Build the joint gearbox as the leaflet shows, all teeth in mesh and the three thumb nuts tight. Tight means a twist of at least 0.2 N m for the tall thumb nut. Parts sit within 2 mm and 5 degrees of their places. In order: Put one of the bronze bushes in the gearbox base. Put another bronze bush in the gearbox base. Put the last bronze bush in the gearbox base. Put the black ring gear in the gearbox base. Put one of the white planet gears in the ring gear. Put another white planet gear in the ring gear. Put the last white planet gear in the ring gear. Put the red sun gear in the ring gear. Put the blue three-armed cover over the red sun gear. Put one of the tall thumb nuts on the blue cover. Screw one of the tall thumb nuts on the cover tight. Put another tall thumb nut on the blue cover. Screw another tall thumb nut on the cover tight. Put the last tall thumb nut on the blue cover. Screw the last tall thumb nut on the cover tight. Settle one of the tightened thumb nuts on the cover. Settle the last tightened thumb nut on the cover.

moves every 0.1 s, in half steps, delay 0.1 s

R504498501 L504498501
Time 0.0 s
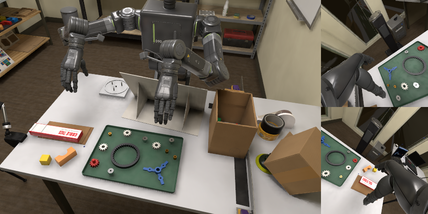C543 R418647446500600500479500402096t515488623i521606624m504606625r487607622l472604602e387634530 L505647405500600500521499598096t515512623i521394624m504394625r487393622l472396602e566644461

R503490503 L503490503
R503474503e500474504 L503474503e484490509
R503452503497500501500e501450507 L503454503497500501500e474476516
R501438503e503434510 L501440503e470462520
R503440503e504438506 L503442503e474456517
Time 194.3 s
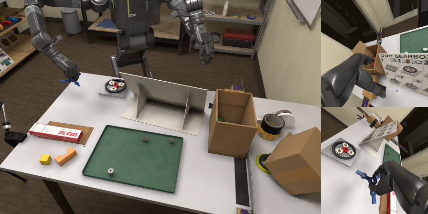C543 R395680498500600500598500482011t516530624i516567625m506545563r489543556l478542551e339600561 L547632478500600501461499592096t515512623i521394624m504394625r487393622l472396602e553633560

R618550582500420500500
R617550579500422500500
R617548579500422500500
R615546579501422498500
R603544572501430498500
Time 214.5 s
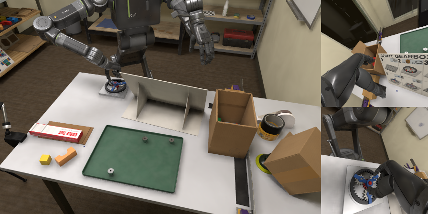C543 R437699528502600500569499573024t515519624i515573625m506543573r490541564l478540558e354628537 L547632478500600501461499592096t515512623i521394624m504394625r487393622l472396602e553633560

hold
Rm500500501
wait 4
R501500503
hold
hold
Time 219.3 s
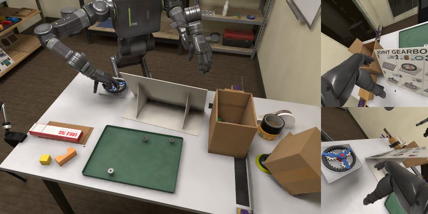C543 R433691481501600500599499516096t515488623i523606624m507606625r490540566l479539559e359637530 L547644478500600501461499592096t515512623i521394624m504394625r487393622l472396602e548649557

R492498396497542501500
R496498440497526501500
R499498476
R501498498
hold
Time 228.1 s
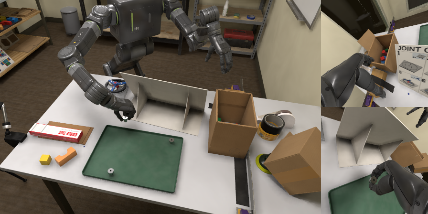C543 R464690435501600499587500549017t515531624i523563625m506563625r490543556l479542551e401640483 L569644478500600501445499584096t515512623i521394624m504394625r487393622l472396602e557650555

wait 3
R499498502
R499498502
hold
hold
B498502497
Rt502512496m500496499 B491508486
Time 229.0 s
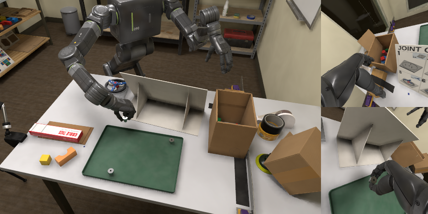C543 R464690435501600500587500549017t515531624i523563625m506563625r490543556l479542551e401641484 L569644478500600501445499584096t515512623i521394624m504394625r487393622l472396602e557650556

B482518471
R498492510498500499500 B473528456
B465536444
Rt502513496m500494498 B459542434
Rt502514496i499492498 B456545428
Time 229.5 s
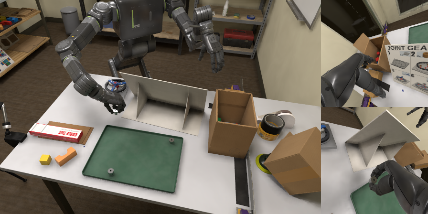C543 R445690455501600500593500537017t515532624i523564625m506564625r490543556l479542551e388640517 L556643482500600501457499590096t515512623i521394624m504394625r487393622l472396602e555650562

B455547426
B456547427
Rt502513496i499492497 B459544432
B464538439
B470531450
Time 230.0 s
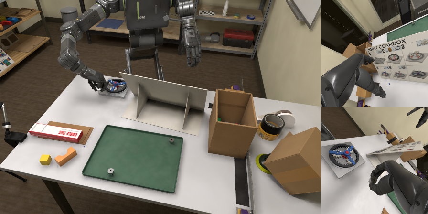C543 R419690496501600499599500512016t515532624i524563625m506564625r490543556l479542551e380641569 L533643495500600501482499598096t515512623i521394624m504394625r487393622l472396602e552649571

Rt502512496i499493498 B478523463
Rt502513496 B487513479
hold
Ri498492498
hold
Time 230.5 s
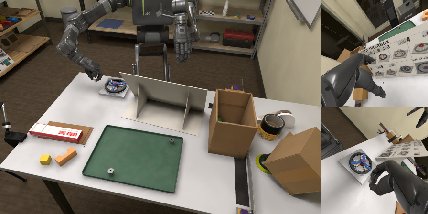C543 R413690512501600499600499502016t515532624i524563625m506564625r490543556l479542551e380641584 L526643500500600501491499600096t515512623i521394624m504394625r487393622l472396602e551649574

hold
hold
hold
hold
hold
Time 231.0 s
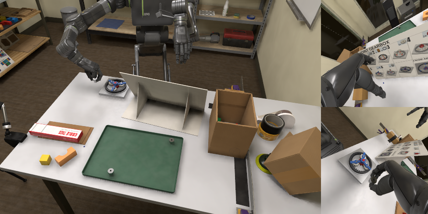C543 R413690512501600499600499502016t515532624i524563625m506564625r490543556l479542551e380641584 L526643500500600501491499600096t515512623i521394624m504394625r487393622l472396602e551650574

hold
hold
hold
R519498507500484500500
R538502513500468500500
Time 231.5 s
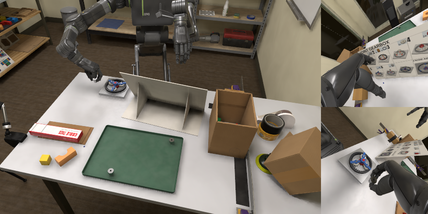C543 R413690512501600499600499503016t515532624i524563625m506564625r490543556l479542551e380641584 L526644500500600501491499600096t515512623i521394624m504394625r487393622l472396602e551650574

R562506518500448500500t502512497i499493498
R573508521499438502500
R582510522499432502500
R579514523500432500500m500495498
R565526520500444500500t501511497
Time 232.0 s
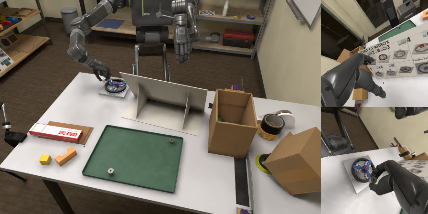C543 R428693516500600499588500547017t515532624i524563625m506563625r490543556l479542551e392643575 L526644500500600501491499600096t515512623i521394624m504394625r487393622l472396602e551650574

R548536515500458500500t501510497i499494498m500496498
R524536510502476501500
R509526506
R500516504500496500500
R501508503t502511497
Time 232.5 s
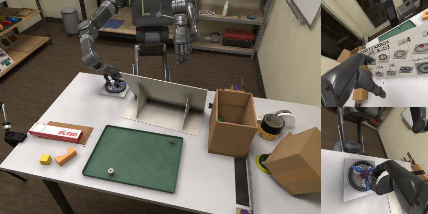C543 R436700518501600500574499568017t515532624i524563625m507564625r490543556l479542551e399646572 L526644500500600501491499600096t515512623i521394624m504394625r487393622l472396602e551650574

hold
Rt502512496i498493498m499495498
hold
hold
R501498503t501514496i499493498m500494498
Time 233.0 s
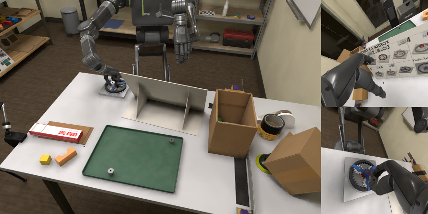C543 R436701518501600500573500568017t515532624i523564625m506563625r490543556l479542551e399646572 L526644500500600501491499600096t515512623i521394624m504394625r487393622l472396602e551650574

R502500501499502502500t501515495m500493497
R504504501t501516495i499492498
R504504501
R501506503
R501504503t502515495
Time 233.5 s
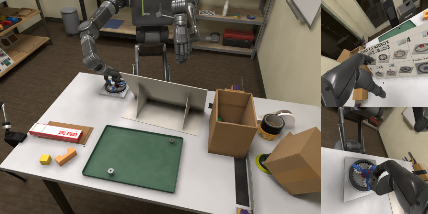C543 R436702518500600500574500567016t515532624i524564625m506563625r490543556l479542551e400646572 L526644500500600501491499600096t515512623i521394624m504394625r487393622l472396602e551650574

R501506503
R501496503
hold
hold
hold
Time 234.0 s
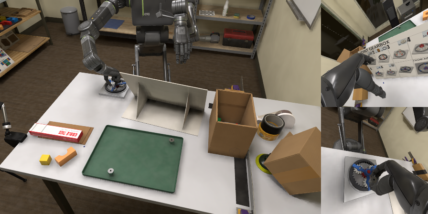C543 R436703518500600500574500567016t515532624i524564625m506563624r490543556l479542551e400646572 L526644500500600501491499600096t515512623i521394624m504394625r487393622l472396602e551650574

hold
hold
R501498503
R499500502
hold
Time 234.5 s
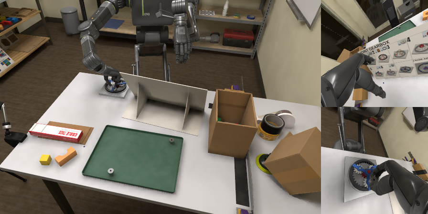C543 R436703518500600500574500567016t515532624i524564625m506563624r490543556l479542551e399647572 L526644500500600501491499600096t515512623i521394624m504394625r487393622l472396602e551650574

R499500502500498500500t501514496i499493498m500494498
R501500503
R501500503
R501500503
R503500503t502513496
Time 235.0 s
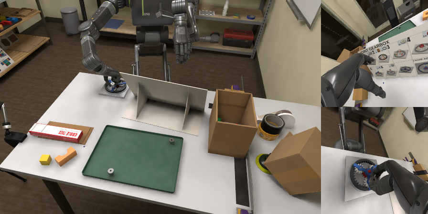C543 R435703518500600500573500568016t515532624i524564625m506564625r490543556l479542551e400647572 L526644500500600501491499600096t515512623i521394624m504394625r487393622l472396602e551650574

R503500503t502512496i499494498
R504500501m500494498
Rt502512496
hold
Rt502514496
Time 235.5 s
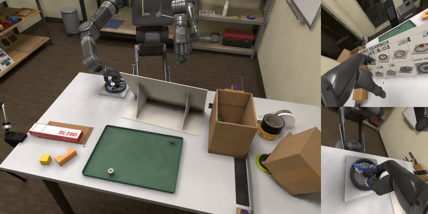C543 R436704518500600500573500568016t515532624i524564625m506563625r490543556l479542551e400647572 L526644500500600501491499600096t515512623i521394624m504394625r487393622l472396602e551650574

Rt502515495i499493498m500494497
Rm500493497
R501498503500510500500
R501498503500526500500t502515495
R501498503500552500500
R501498503498580499500t502516495
R501498503498600499500
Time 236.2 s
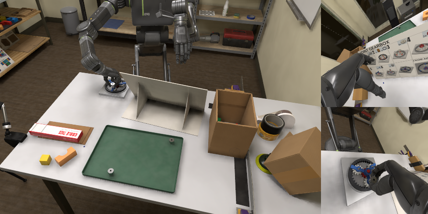C543 R435704518500600500590500543016t515532624i524563625m506563624r490543556l479542551e393649577 L526644500500600501491499600096t515512623i521394624m504394625r487393622l472396602e551650574

R501498503498608499500
R501498503500610500500
R502498501500610500500
R502498501500610500500
R502498501498610499500
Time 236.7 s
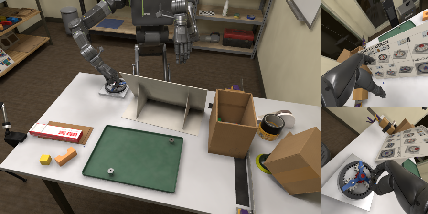C543 R435704518499600500591501458016t515532624i524564625m506563624r490543556l479542551e376650594 L526644500500600501491499600096t515512623i521394624m504394625r487393622l472396602e551650574

R502498501499610497500
R504500501499610497500
R502498501498610499500
R503498499500610500500
R503498499500610500500
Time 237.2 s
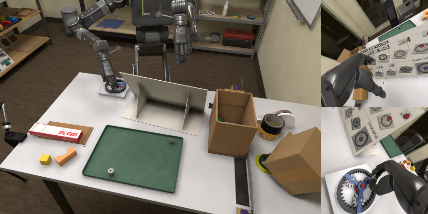C543 R435704519500600500524500403016t515532624i524563625m506563624r490543556l479542551e373653598 L526644500500600501491499600096t515512623i521394624m504394625r487393622l472396602e551649574

R501498498500612500500
R501498498499612502500t502515495m500495498
R500498500501612503500
R500498500501612503500t503514495i499495498
R497498501501604503500t503515495
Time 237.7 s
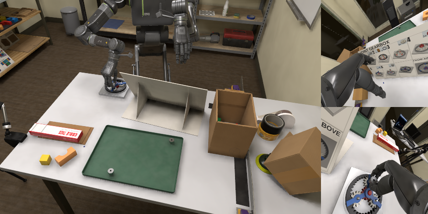C543 R435704519501600500440500420016t514531624i524562625m506562624r490543556l479542551e389665589 L526644500500600501491499600096t515512623i521394624m504394625r487393622l472396602e551649574

R499498502501572503500t504516495
Rt504519494i499495499m500494498
R499498502502510501500t504520493i498494498
Ri498493498m500493497
R497498501
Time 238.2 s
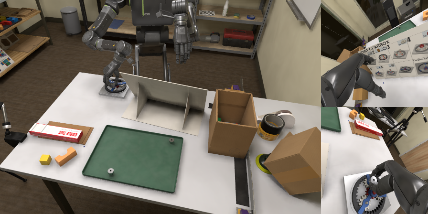C543 R435704519501600499418500443016t515532624i523563625m506562624r490543556l479542551e397668586 L526644500500600501491499600096t515512623i521394624m504394625r487393622l472396602e551649574

R497498501502492501500t502510497i500496499m500497499
R497496501504478501500t499500500i501500500m500500501
R497498501503450503500t500499500i500501500m500501500e455478516
R497498501502414501500t500499500i500502500m500502500e426464533
R499498502502386501500t500499500i500503500m500503500e406452551
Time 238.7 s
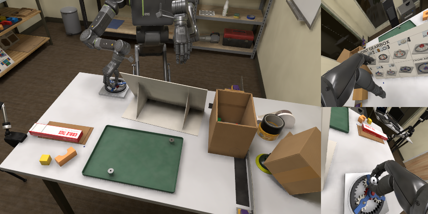C543 R435704519500600500438500422020t516528624i524564625m506564624r490543556l479542551e390665588 L526644500500600501491499600096t515512623i521394624m504394625r487393622l472396602e551649574

R499498504502372501500t499499499i500503500m500503500e406446557
R499498504500372500500e420444550
R500498504501374498500e434440536
R501498503501382498500t500499500m500501500r500499502l500499501e451426515
R501496503499396497500i500501501r500498506l501497503e469424496
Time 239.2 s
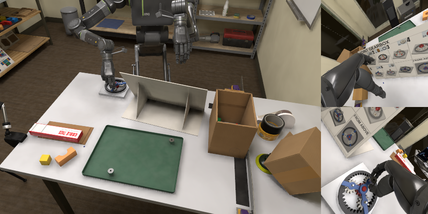C543 R435704519499600501533501406024t515527623i524567625m506567625r490542556l479541551e373651598 L525644500500600501491499600096t515512623i521394624m504394625r487393622l472396602e551650574

R498494499499410497500t500498501m500501501r500499505l500498505e486438488
R498496499499414497500i500501500m500501501r500499503e501470481
R498496499501414498500r500500502l500500502
R500498500501412498500r500500502l500500502
R503494499499406497500r500500502
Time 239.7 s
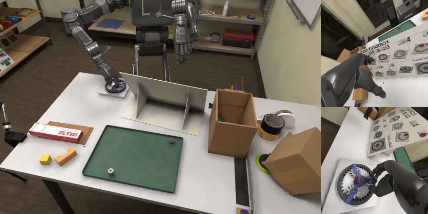C543 R435704518500600500587501451028t515525624i524568625m506568625r490541562l479539556e373644593 L526644500500600501491499600096t515512623i521394624m504394625r487393622l472396602e551650574

R502496501498392499500r500500502l500500502
R503496503498382499500r500500502
R504496501500376500500r500500502l501500502
R504498501500374500500e609488412
R502496501500372500500l500500501e616478415
